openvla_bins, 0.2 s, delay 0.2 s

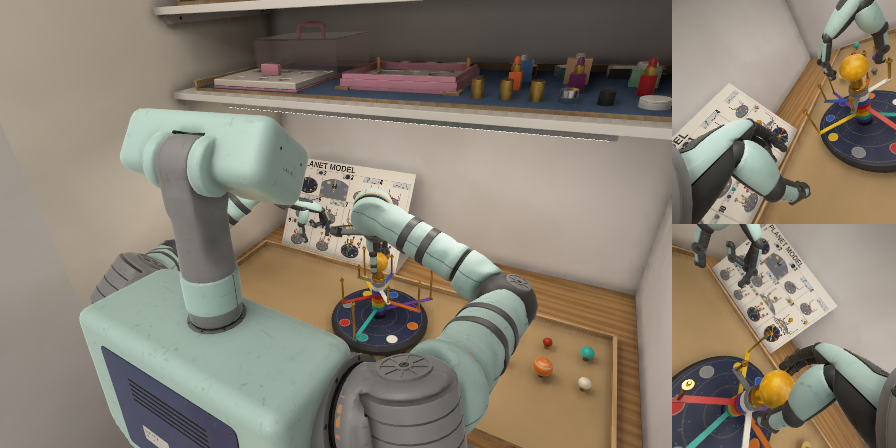R 97 86 975, 6 88 47, 30 -47 83, 58, tips 12 4 104, 20 75 105, 5 75 105. L -51 29 1092, 14 93 33, -89 27 -38, 32, tips 13 -9 105, 13 -69 105, 5 -36 63. Base. Camera 737, -6 -88 -48

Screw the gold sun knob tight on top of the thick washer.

128 127 128 124 66 95 185 128 128 128 128 128 128 128 128 128 128 128 128 128 128 128 100 128 128 128 128 128 128 128 128 128 128 128 128
